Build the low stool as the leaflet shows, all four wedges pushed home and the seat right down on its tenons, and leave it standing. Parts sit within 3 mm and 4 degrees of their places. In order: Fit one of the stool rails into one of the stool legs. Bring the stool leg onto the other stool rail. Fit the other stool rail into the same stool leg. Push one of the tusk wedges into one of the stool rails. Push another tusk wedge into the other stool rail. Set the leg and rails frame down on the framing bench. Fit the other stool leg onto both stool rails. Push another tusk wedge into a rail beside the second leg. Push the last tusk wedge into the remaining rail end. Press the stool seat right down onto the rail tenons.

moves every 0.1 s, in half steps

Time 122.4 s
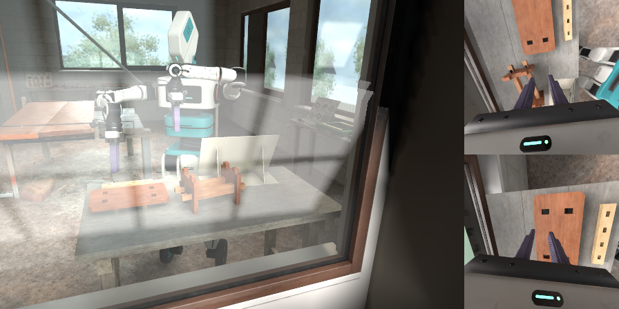C517 R375625571502597476484525596036e340557654 L438584602500600500467500594036e506525633

hold
R500500500
hold
hold
hold
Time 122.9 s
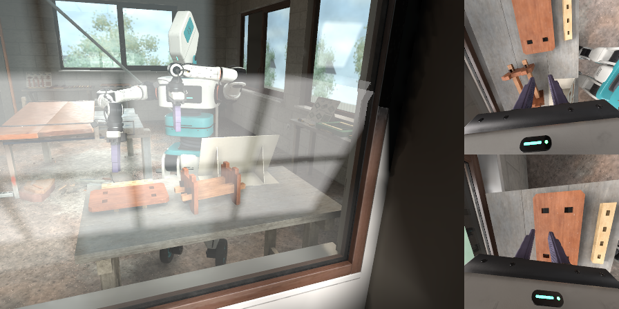C517 R376625571502597475484525596036e340557654 L438584603500600500467500594036e507525633

R480512498496498499500 L496526499
R458528492493494498500 L489558497
R433544487488490495500 L482592497
R416556484484488495500 L478612496e487548485
R407564483481488493500 L482626497e487552485
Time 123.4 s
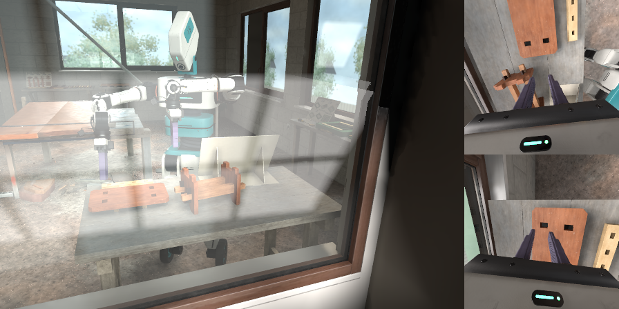C517 R360635568508594466478535591036e332563660 L434606602500600500467500594036e505534630

R405564483481486493500 L486628496e487558485
R407562483482486495500 L488630493e484564488
R416556484482490497500 L489632493e480568489
R436542488487492498500 L491630492e479568494
R460524491491494499500e500514506 L492620494e479564498
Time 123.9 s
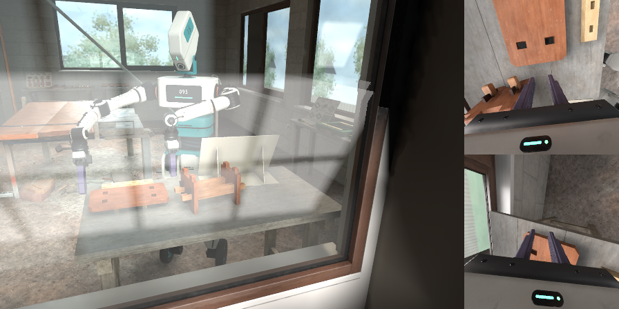C517 R339650564516587454471549582036e326573667 L432642600500600501467500594036e499551627

R480516496496498499500e501510504 L494596495e484554501
R489506497 L497564497
R496502499498500501500 L499536498
L499516498
R500502500 L499508498
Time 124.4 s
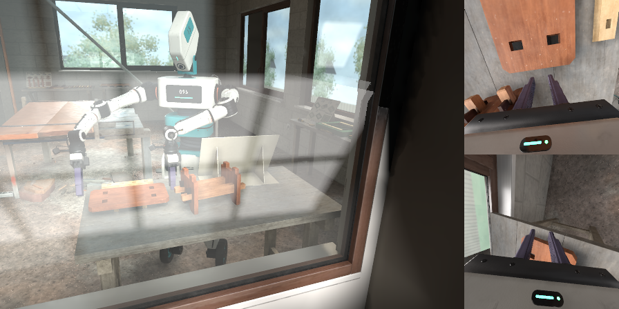C517 R336651563516586452470550581036e326574668 L431655600500600500467500594036e496561627

L500504500
hold
hold
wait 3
R500498500
hold
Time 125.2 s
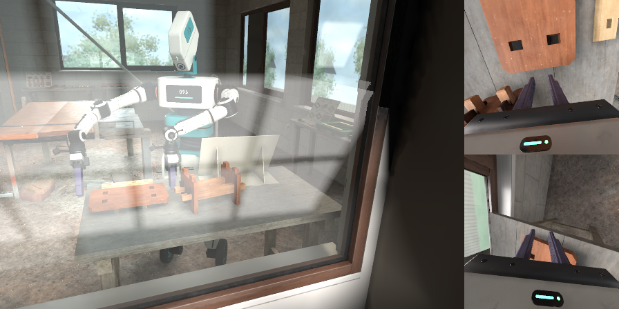C517 R337651563516586452470550581036e326575668 L431655600500600500467500594036e496561627

hold
hold
R505518503 L498518499
R509536503 L495536497
R513542502 L495542497
R513536502 L493536496
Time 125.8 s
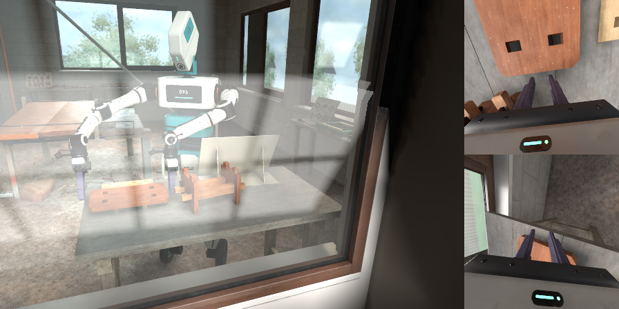C517 R338657564516587452470550581036e328577668 L430661599500600500467500594036e494565628

R514528506 L489528497
R516520505 L486520496
R521512506 L481510493
R523504508 L479504492
R521500508 L479500492
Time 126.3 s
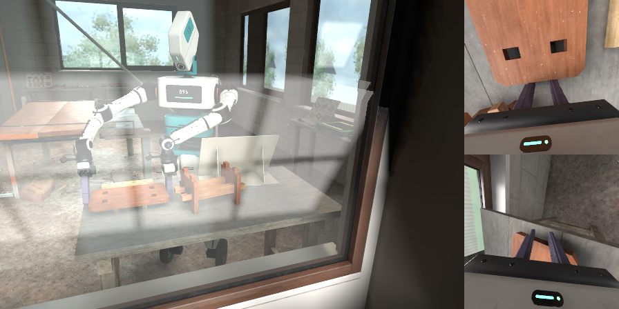C517 R342662565515587452470550581036e328579668 L427666598501600500467500594036e488569629

R531500507 L472500492
R535502506501498496500 L470500492
L469498495497498505500
hold
hold
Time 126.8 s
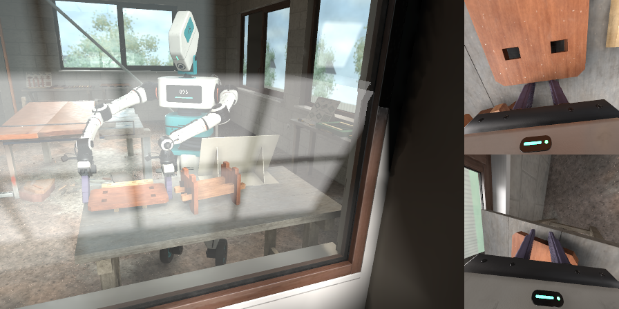C517 R341661566514586451470551581036e326579669 L427666598501600501468500595036e487570629

R537482503 L472474496e487480498
R539456505 L474448496
R543418504 L478410496
R551394503502494493500e482450501 L484386501497494505500
R557382501e484444501 L486372502
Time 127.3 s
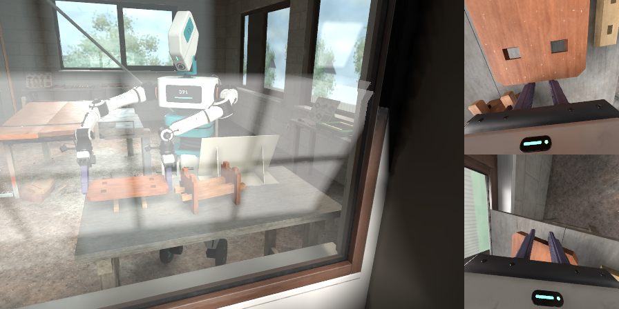C517 R342650566513587452470550581035e322572671 L427655598502600500468500595036e492560627

R564380503500492494500e489448497 L495372504499494504500
R587386503500492494500 L516378504499494504500
R611398501500492494500 L540390500499492504500
R636424500500492494500 L565414501e577450512
R652444499500490494500e536476460 L580436503500492506500e589460519
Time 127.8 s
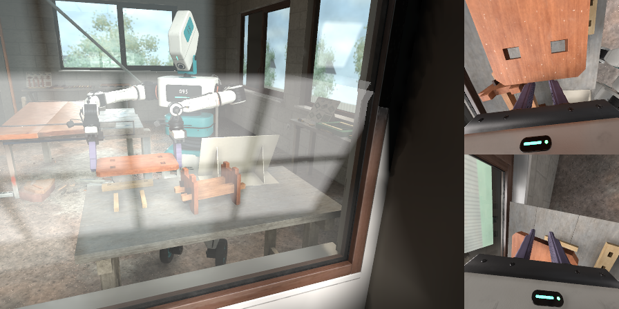C517 R357620565515587453467550580036e323561668 L442625600502600500464501593036e509544629

R659460499502490493500e547480454 L590454502e594476526
R663470498e556486451 L594464499499492504500e591484531
R663480500500492492500e563492452 L596476500501492504500e588492536
R664484502500492492500e568492454 L596480500499492504500e584496541
R665488506500492494500e576496454 L598486499499492502500e579502547
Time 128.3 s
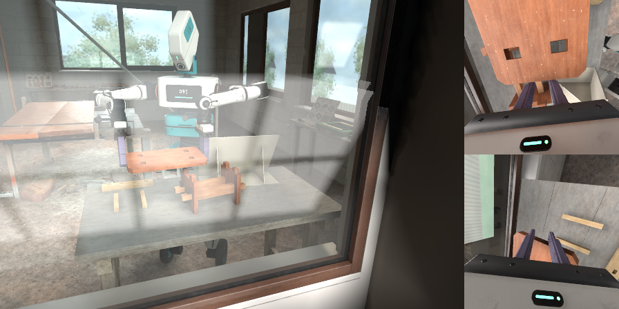C517 R390615563517587454463549579036e337557656 L473619602501600501460500591036e537541639

R665490506500492494500e583496456 L598488499499492502500e574504551
R666492508500492492500e588498460 L597488502499492502500e571506556
R666496510500490492500e594500465 L596492506497492503500e566510559
R661504513500490492500e598506470 L591500510497490503500e559512562
R651510514501490491500e595508477 L583506510499490502500
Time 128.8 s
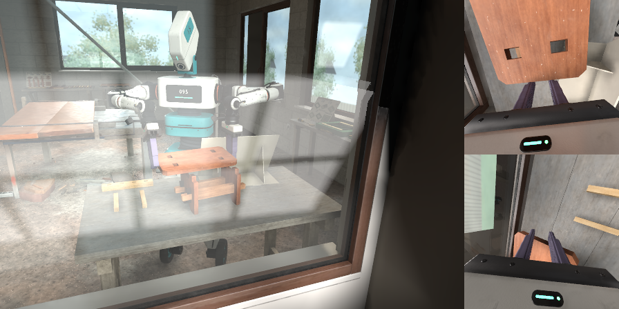C517 R424616562520587455459549577036e360557646 L504620605501600501455500589036e557544656

R626516516501492491500 L559512507499492502500
R597516516500494492500 L533516505
R568516519 L506514498497496503500
R547510517500496494500 L489508493
R539502517 L481500491
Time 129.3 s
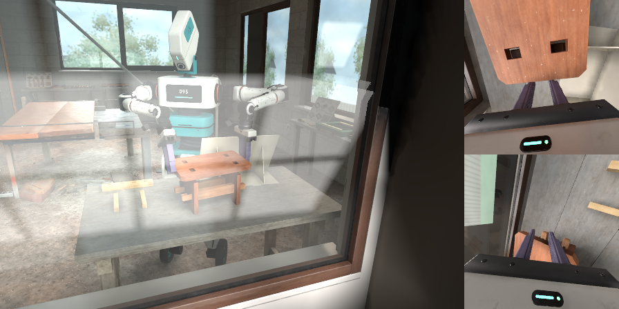C517 R438622562521587456456549575036e371560645 L517625608501600502452499587036e564547665

R537498518 L480496489
hold
R536494516502498493500
L478490488
hold
hold
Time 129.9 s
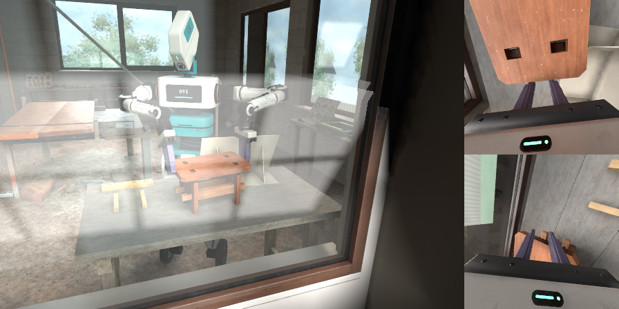C517 R439622562522587456456549575036e371560645 L517626608501600502451499587036e564548665

R537488518495498491500 L480486489491498499500
R537482520490498486500 L479482487484498496500
R536482522490498486500 L478482490485500498500
R538486522495498489500 L478484490488500502500
R539488519498498492500
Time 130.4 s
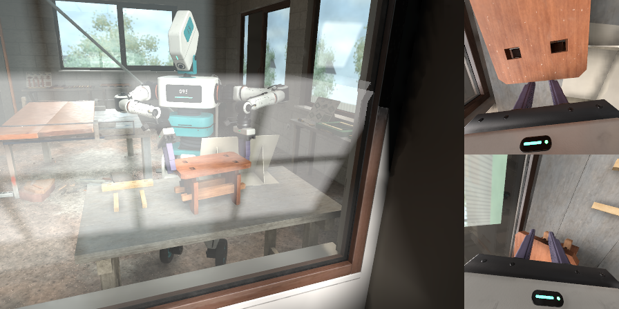C517 R439620562525582449458556571036e366561646 L518625608505600494452508587036e565548667

R537490518500498492500 L479488487494500502500
hold
hold
hold
R539500517500498494500 L480496489
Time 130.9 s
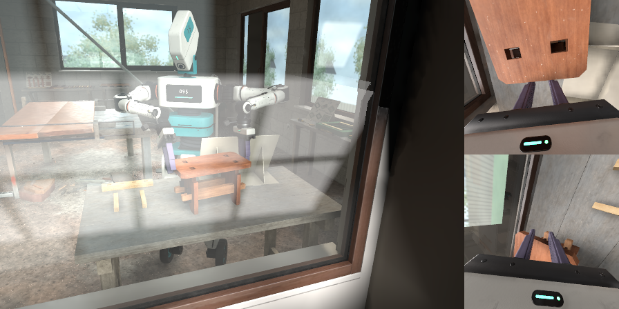C517 R438620562525582448459557571036e365561646 L518625608506600493452509587036e565548667

R541506517 L481504487495500504500
R539508517500498492500 L482508489
R539508517 L480506489
R537510518 L478506490
R537512518 L478510490
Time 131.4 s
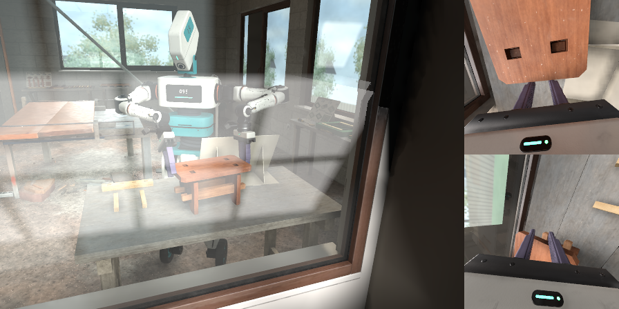C517 R439625562525581447459558570036e365563646 L518629608506600493452509587036e565549667

R539514517e512504498 L478512490
R538514515 L480512489
R538504515 L480504489
L478494490
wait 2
R529498514 L481494491
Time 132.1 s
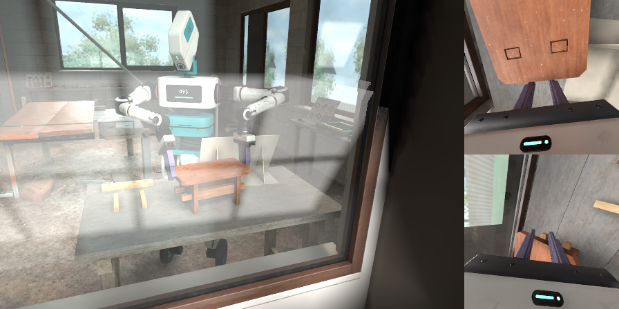C517 R439628562525581447459558570036e365564646 L518633608506600492452509587036e565550666

R522496510 L485494492
R514496506 L488494495
R509496503 L491494497
R507496502
L493494496498498501500
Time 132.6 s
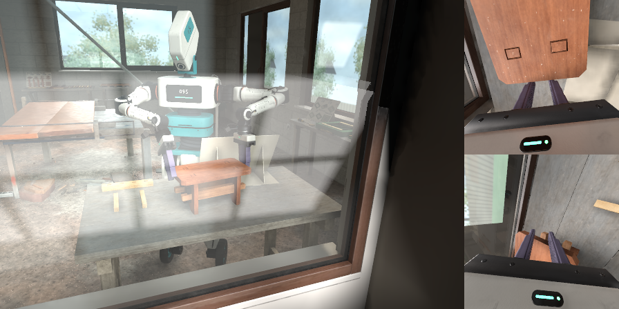C517 R439628562527581448459559570036e364565646 L518633608505600492452509587036e565550667

hold
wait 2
R507496502 L493494498
R504498501
R502496499 L495494497
L496496499
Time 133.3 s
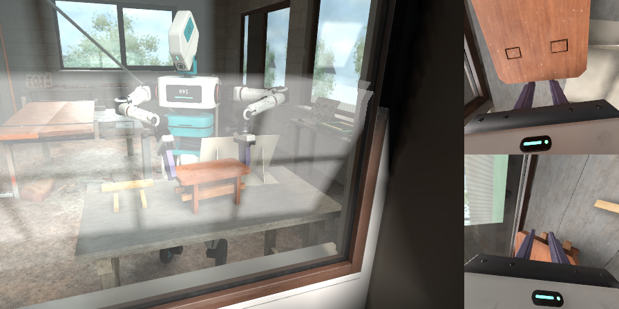C517 R439628562528581448460559570036e364565646 L518632608505600491452510587036e565550667

R499498498
R495498497
R493498496 L498496501
R491500497
hold
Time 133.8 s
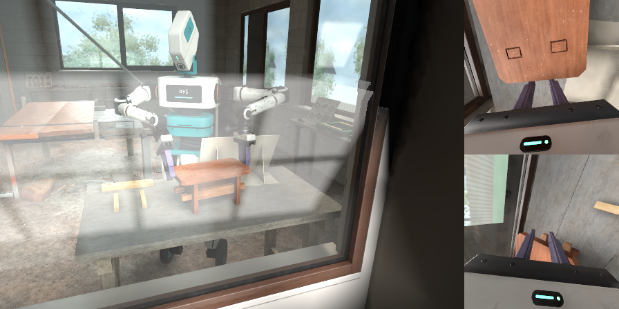C517 R438628561528581448460559570036e364565646 L518632608505599491452510587036e565550667

hold
hold
L498500499
hold
hold
L498500499
hold
hold
hold
L495500497
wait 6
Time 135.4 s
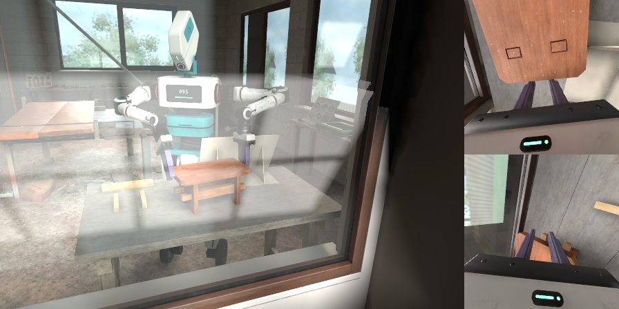C517 R438628561528581448460559570036e364565646 L518632608505600491452510587036e565550667

R485492492500500500540 L510494505500500500540
R468480485500500500540 L525486513500500500540
R455458484500500500540 L537468520500500500540
R452440487500500500532 L542452523500500500540
R448430487e466462506 L546442526500500500540
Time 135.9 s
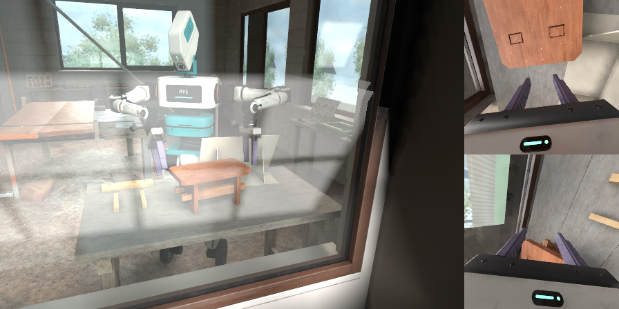C517 R429619558528581448460559570080e358562647 L525625611504599491452510587059e569550675

R448432489 L544442526500500500521
R460444491 L535454519
R473462494 L523470514
R486482496 L512484507
hold
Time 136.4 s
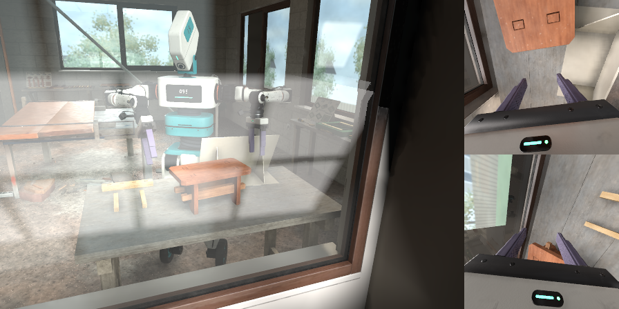C517 R420606556528581448460559570080e353555648 L533614616504599490452510587080e572552684

R500500500
hold
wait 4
L500502500
hold
hold
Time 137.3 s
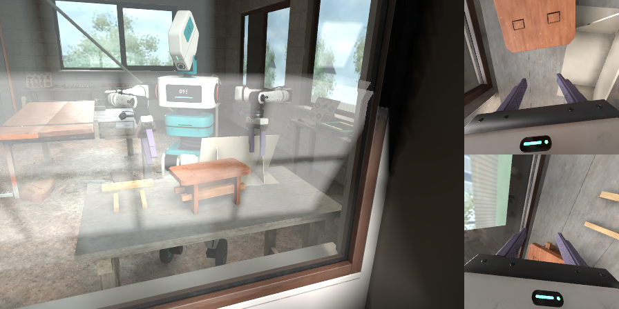C517 R420606556528581448460559570080e353555648 L533615616504599491452510587080e572551684

hold
hold
hold
hold
hold
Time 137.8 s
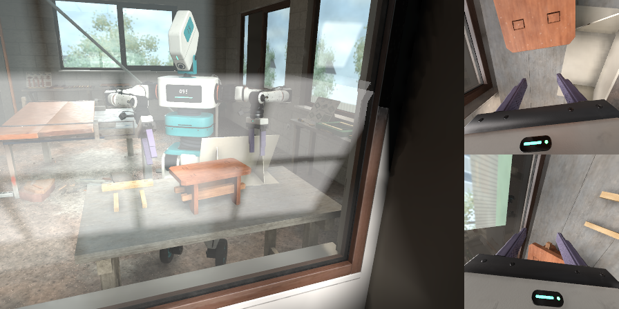C517 R420606556528581448460559570080e353555648 L533615616504599491452510587080e572551684

hold
hold
hold
hold
hold
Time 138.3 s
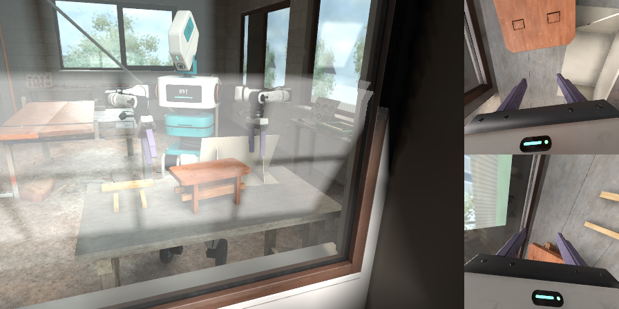C517 R420606556528581448460559570080e353555648 L533615616504599491452510587080e572551684

done
